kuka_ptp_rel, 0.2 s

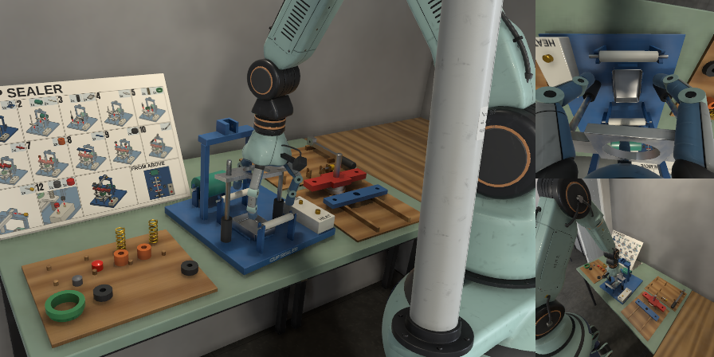R joints -13 25 122 -4 25 -49, 384 92 98, 1 0 -100, 43 90 1, 111, tips 0 -56 147, 45 27 149, -72 41 146. Torso joints 280. Base. Camera -325 650 571, 71 -56 -43, -60 -80 7

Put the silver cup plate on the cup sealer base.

PTP_REL {A1 0.00, A2 -0.04, A3 0.05, A4 0.00, A5 -0.02, A6 0.00}
GRIP(112.6)
